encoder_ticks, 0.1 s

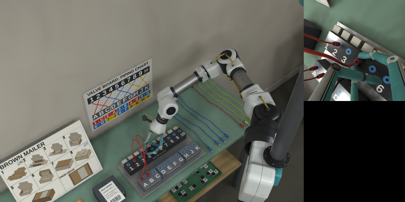R joints 88 63 -114 102 -86 36 -22, 536 -181 70, 29 40 -87, -49 -71 -50, 46, tips 0 53 155, 15 9 200, -15 9 199. Torso joints 403. Base. Camera 153 752 1565, 23 -63 -74, -95 -32 -2
3051,2763,752,3207,1068,2459,1800,46,0,53,155,15,9,200,-15,9,199,403,0,0,2048

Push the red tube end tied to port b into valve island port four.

3068,2754,751,3206,1065,2491,1817,45,0,53,155,15,9,200,-14,9,199,403,0,0,2048
